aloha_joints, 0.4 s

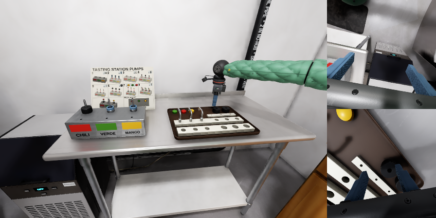R joints 116 51 -116 88 -74 85 -30, 852 -408 1009, 0 0 -100, 88 -47 0, 57. L joints 18 113 6 121 122 -98 31, 484 514 1201, 0 0 -100, 0 100 0, 110. Torso joints 555. Base. Head -6 27. Camera 150 -9 1343, 88 -9 -46, -11 -99 0
[0.320, 1.971, 0.097, 2.115, 2.123, -1.714, 0.540, 1.00, 2.030, 0.897, -2.030, 1.536, -1.289, 1.490, -0.518, 0.52, 0.555, 0.000, 0.000, 0.000, -0.105, 0.473]

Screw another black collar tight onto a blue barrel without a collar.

[0.319, 1.971, 0.097, 2.115, 2.123, -1.714, 0.540, 1.00, 2.003, 0.925, -2.028, 1.519, -1.315, 1.474, -0.623, 0.52, 0.555, 0.000, 0.000, 0.000, -0.102, 0.472]
